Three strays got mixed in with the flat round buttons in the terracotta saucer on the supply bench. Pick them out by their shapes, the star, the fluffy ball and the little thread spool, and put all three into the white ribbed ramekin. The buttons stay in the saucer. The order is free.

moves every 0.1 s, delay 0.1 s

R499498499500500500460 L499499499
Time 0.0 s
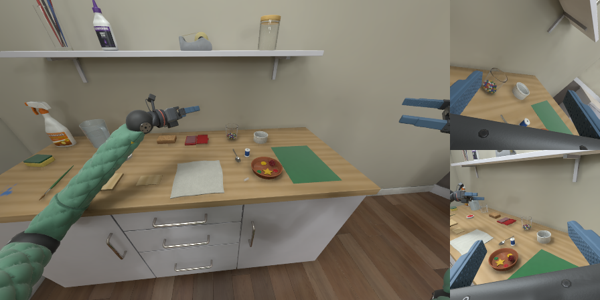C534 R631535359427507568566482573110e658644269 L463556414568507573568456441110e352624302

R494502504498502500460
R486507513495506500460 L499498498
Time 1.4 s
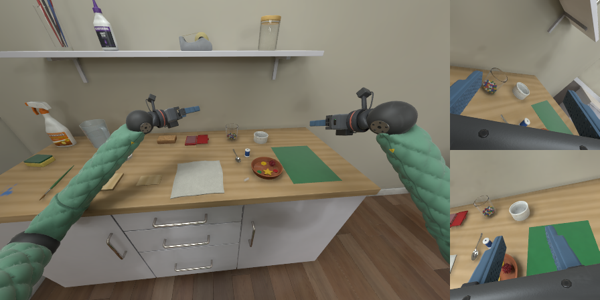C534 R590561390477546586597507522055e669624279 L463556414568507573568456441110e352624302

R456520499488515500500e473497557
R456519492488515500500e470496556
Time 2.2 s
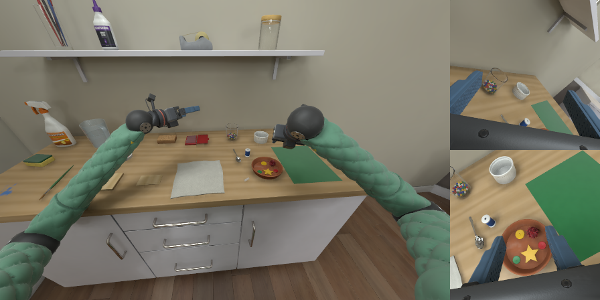C534 R559578382509570570597508479055e655608318 L463556414568507573568456441110e353624301

R477525490491511501500e500451523
R481527491491511501500e498457520
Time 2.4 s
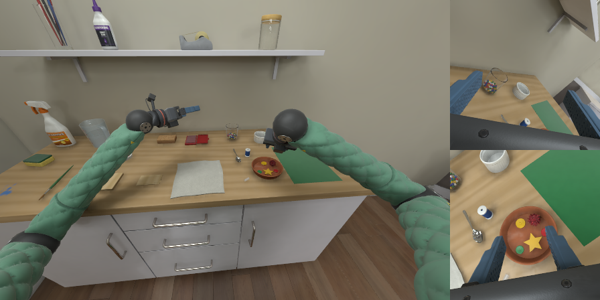C534 R552584379516576563595506468055e654599324 L463556414568507573568456441110e353624301

R486531494490511501500e496471516
R492532498491510501500e493484511
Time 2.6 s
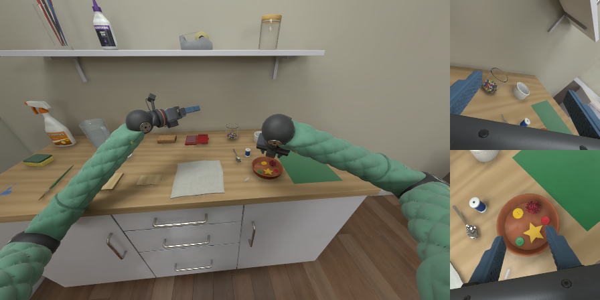C534 R549589378520579558592505462055e654589329 L463556414568507573568456441110e353624301

R498530501492509501500e494495506
R501521502494506501500e497502502
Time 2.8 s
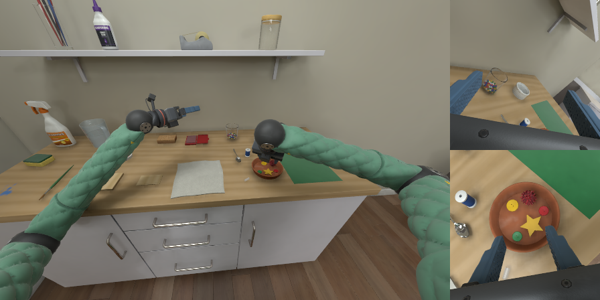C534 R547598378525583550588502453055e653585331 L463556414568507573568456441110e353624301

R501510500
R500502499499501500500
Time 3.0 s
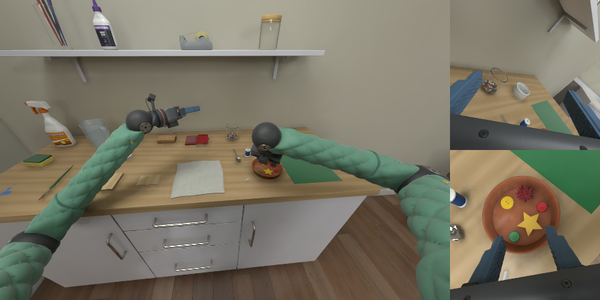C534 R547602378526585545586500449055e652585331 L463556414568507573568456441110e353624301

hold
hold
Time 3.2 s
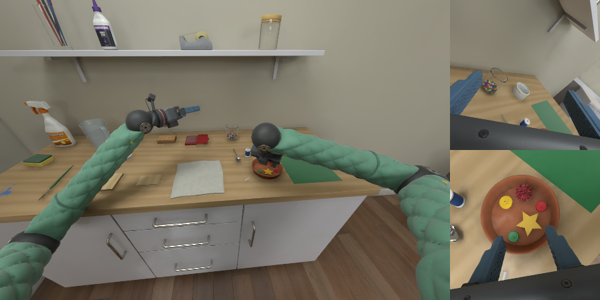C534 R547602378527585545586500449055e652585331 L463556414568507573568456441110e353624301

hold
hold
R500497498
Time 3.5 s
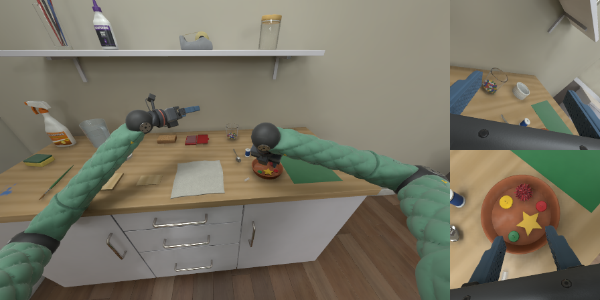C534 R547602378527585545586500449055e652585332 L463556414568507573568456441110e353624301

hold
hold
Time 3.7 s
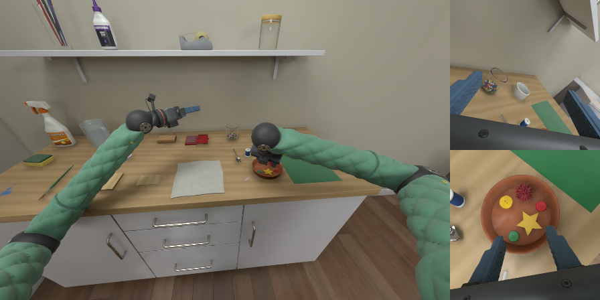C534 R547602378527585545586500449055e652585332 L463556414568507573568456441110e353624301

hold
R503508503502500499500e504493498
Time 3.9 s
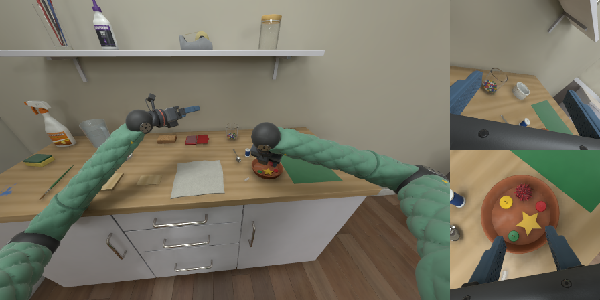C534 R547602378527585545586500449055e652585332 L463556414568507573568456441110e353624301

R506517507505500497500e507486497
R509523510505500497500e511483495
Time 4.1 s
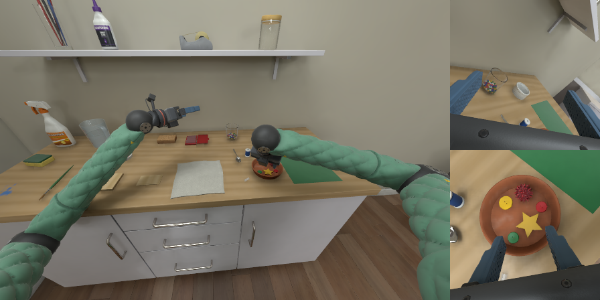C534 R548605379528584546586500449055e653584331 L463556414568507573568456441110e353624301

R509526511505500498500e509481496
R508524510503500499500e507483497
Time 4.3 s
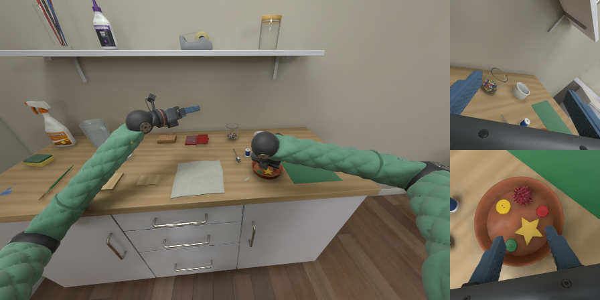C534 R550610382530582549586500449055e655580330 L463556414568507573568456441110e353624301

R506520508e503493498
R504514506
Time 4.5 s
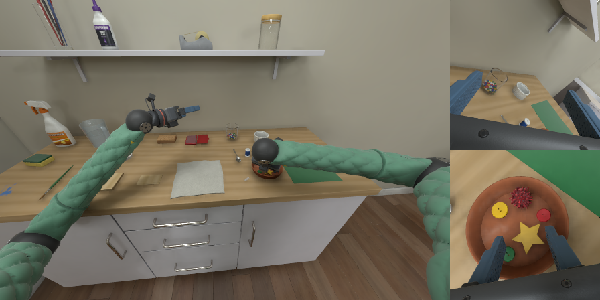C534 R551615384530580551586500449055e657576329 L463556414568507573568456441110e353624301

R503511504
R501504501
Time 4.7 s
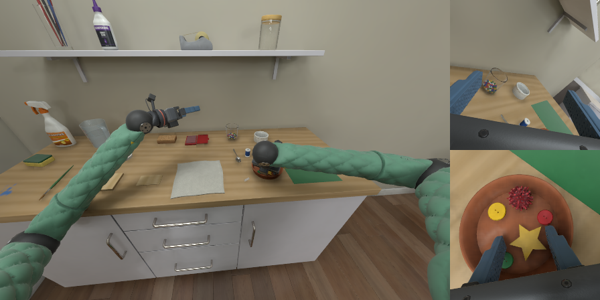C534 R552619386530581551586500449055e658576328 L463556414568507573568456441110e353624301

hold
R500500499
hold
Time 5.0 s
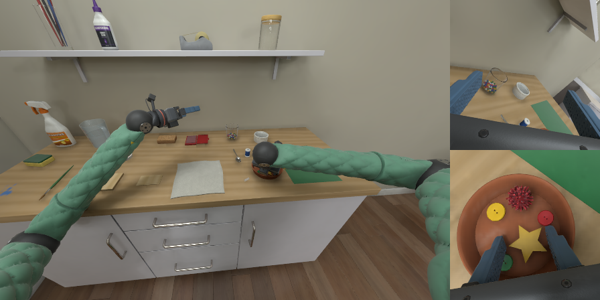C534 R553619386530581551586500449054e658576328 L463556414568507573568456441110e353624301

R500500499500500500486
hold
hold
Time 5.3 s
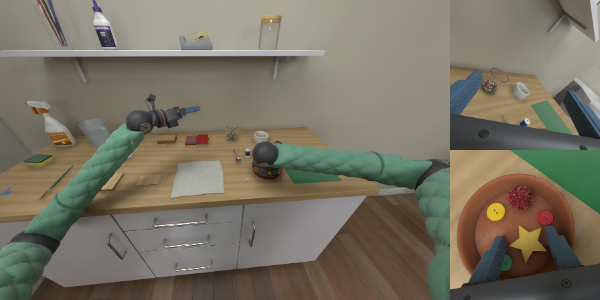C534 R553619386530580551586500449054e658576328 L463556414568507573568456441110e353624301

hold
hold
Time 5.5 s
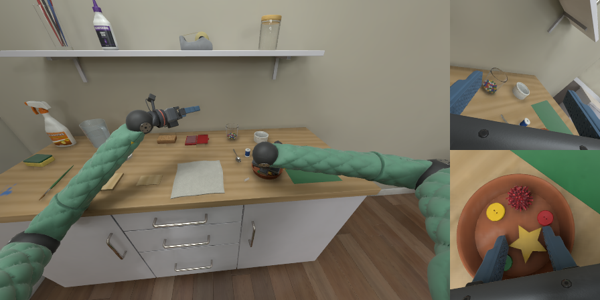C534 R553619386530580551586500449048e658576328 L463556414568507573568456441110e353624301

hold
R500490500500500500492
R500479502
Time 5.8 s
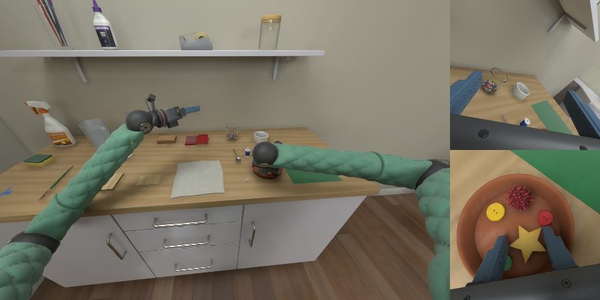C534 R553619386530581551586500449048e658576328 L463556414568507573568456441110e353624301

R501470510500499500500
R501468521500498500500
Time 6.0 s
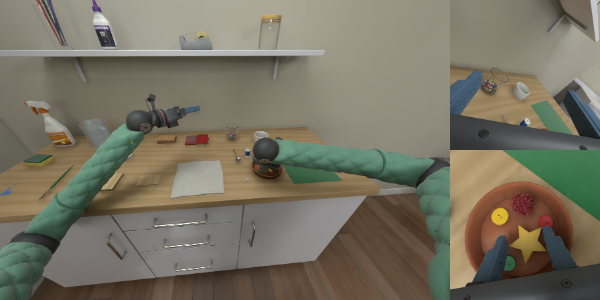C534 R553614387530581551586500449048e658575328 L463556414568507573568456441110e353624301

R502474536500496500500
R503481548500495500500e493489509
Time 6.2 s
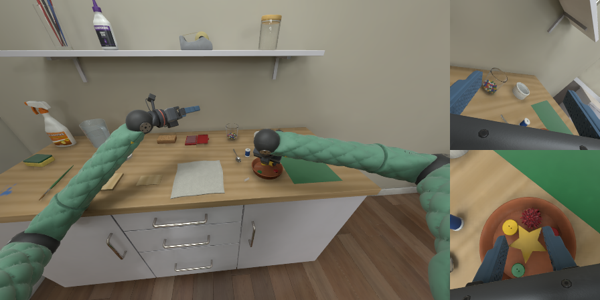C534 R553608393529581551587500451048e658572329 L463556414568507573568456441110e353624301

R504489553501494500500
R504491555501494500500
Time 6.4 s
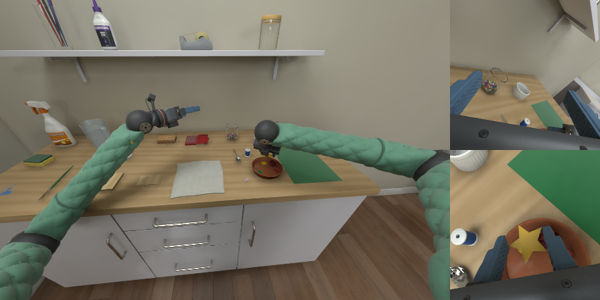C534 R554605404527581552589499454048e657570331 L463556414568507573568456441110e353624301

R504494556501494500500
R504495555501494500500e488499512
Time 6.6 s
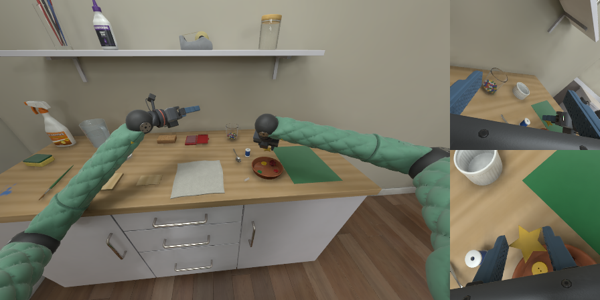C534 R555604416525581553591499458048e655569332 L463556414568507573568456441110e353624301

R504497554501493500500e486499513
R504498554501494500500e483501515
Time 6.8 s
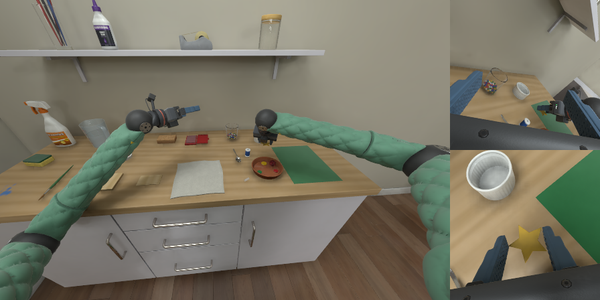C534 R556603427523581554592500462048e653568334 L463556414568507573568456441110e353624301

R504501552501494500500e481504516
R503502547501494500500e482503515
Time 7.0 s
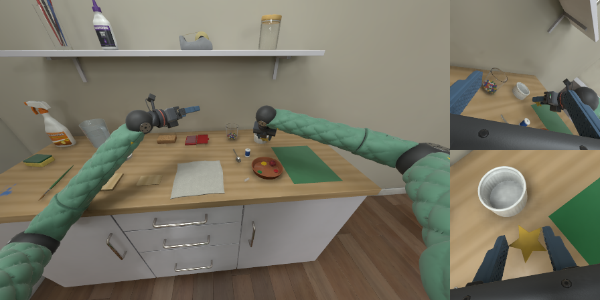C534 R556603439520581555594500466048e650568337 L463556414568507573568456441110e353624301

R503502540501495500500
R502501535500496500500
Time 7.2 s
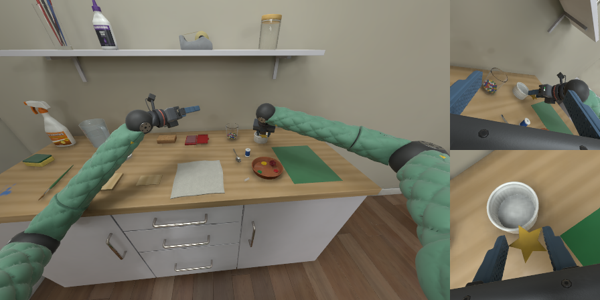C534 R557604449518581556595500470048e647568339 L463556413568507573568456441110e353624301

R501501528500497500500
R501500522501498500500
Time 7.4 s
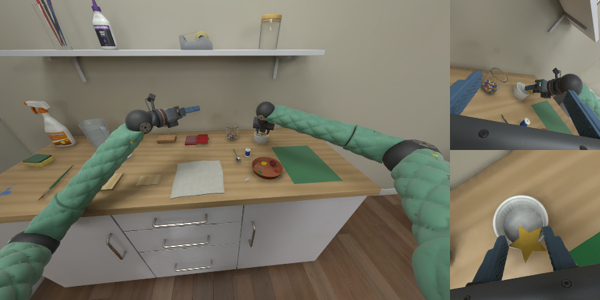C534 R558604456516581556596500472048e645568341 L463556413568507573568456441110e353624301

R500500512501498500500
hold
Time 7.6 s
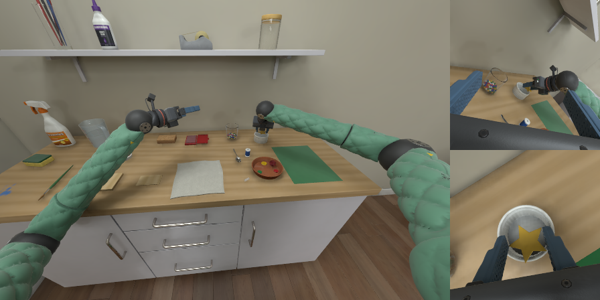C534 R558605460516581557596500474048e643568343 L463556413568507573568456441110e353624301

hold
R500498498
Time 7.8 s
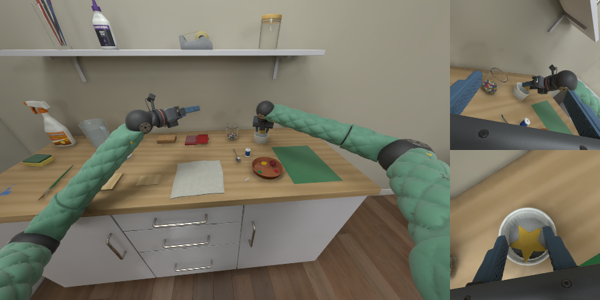C534 R558605460515581557597500474048e642568343 L463556413568507573568456441110e353624301

R500499499499500500500
R501504501493501502500
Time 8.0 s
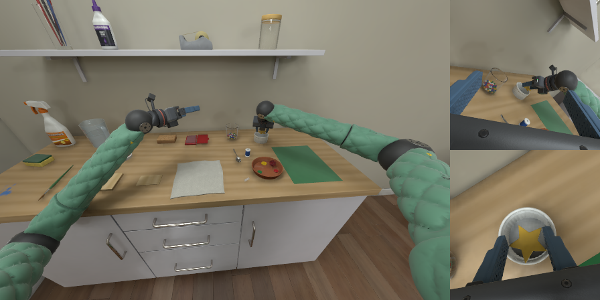C534 R558605460515581557597500474048e642568343 L463556413568507573568456441110e353624301

R501508503487501504500
R501510504484500505500
